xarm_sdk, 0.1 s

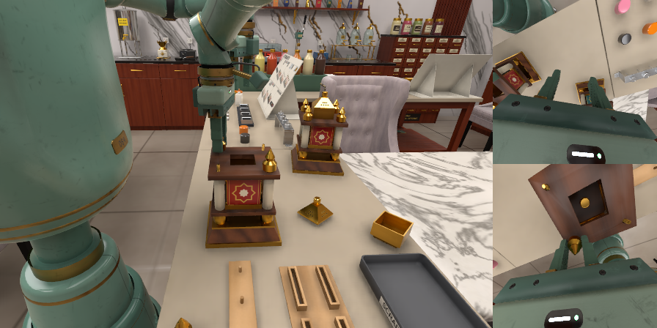R 309 90 173, 1 -1 -100, -21 -98 0, 25. L 365 332 250, 0 0 -100, 57 82 0, 54. Base. Camera 325 -437 386, 7 89 -44, 100 -7 2
right.set_servo_cartesian([308.6, 90.4, 172.6, 179.8, -0.6, -11.9])
right.set_gripper_position(196)
left.set_servo_cartesian([364.6, 332.4, 250.3, -179.8, 0.1, 145.0])
left.set_gripper_position(414)
base.move(0.0, 0.0, 0.0)

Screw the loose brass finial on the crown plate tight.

right.set_servo_cartesian([308.2, 90.2, 173.2, 180.0, -0.4, -31.5])
right.set_gripper_position(175)
left.set_servo_cartesian([364.4, 332.1, 250.3, -179.9, 0.1, 145.0])
base.move(0.0, 0.2, 0.0)
